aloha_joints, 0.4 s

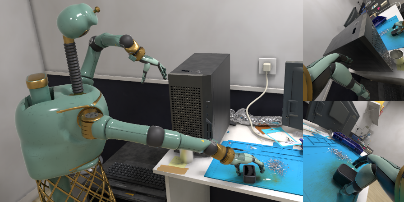R joints 87 41 59 50 -133 -19 92, 604 -347 781, 38 8 -92, 83 -48 29, 70, tips 13 -2 105, 18 80 105, 3 81 105. L joints 153 19 70 95 114 78 -111, 377 39 1074, 0 0 -100, -100 0 0, 81, tips 13 10 103, 18 -89 104, 3 -89 105. Torso joints 589. Camera 8 -1254 1520, 24 89 -38, 95 -30 -9
[2.672, 0.335, 1.223, 1.661, 1.986, 1.361, -1.935, 1.00, 0.013, 0.010, 0.103, 0.018, -0.089, 0.104, 0.003, -0.089, 0.105, 1.511, 0.713, 1.026, 0.880, -2.326, -0.334, 1.609, 0.86, 0.013, -0.002, 0.105, 0.018, 0.080, 0.105, 0.003, 0.081, 0.105, 0.589]

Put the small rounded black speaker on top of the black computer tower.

[2.672, 0.335, 1.222, 1.661, 1.986, 1.361, -1.935, 1.00, 0.013, 0.010, 0.103, 0.018, -0.089, 0.104, 0.003, -0.089, 0.105, 1.510, 0.711, 1.025, 0.878, -2.324, -0.333, 1.608, 0.75, 0.013, 0.002, 0.105, 0.018, 0.075, 0.105, 0.003, 0.076, 0.105, 0.589]
